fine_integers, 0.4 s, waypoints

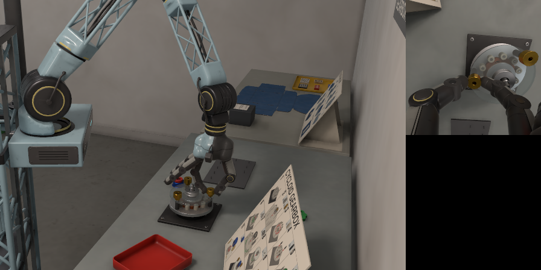R 551 -170 105, 0 0 -100, -93 36 0, 19, tips 0 -21 176, 30 126 156, 0 22 180, -30 126 156. Camera 334 -1448 792, 13 92 -37, 99 -12 5
55099,-17047,10468,-17767,25905,69,1884,0,-2063,17603,3034,12593,15576,0,2151,18013,-3034,12595,15573

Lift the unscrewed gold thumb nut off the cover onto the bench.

55046,-16998,10501,-26601,16716,0,437,0,-2074,17509,3034,12600,15568,0,1267,17768,-3034,12604,15563
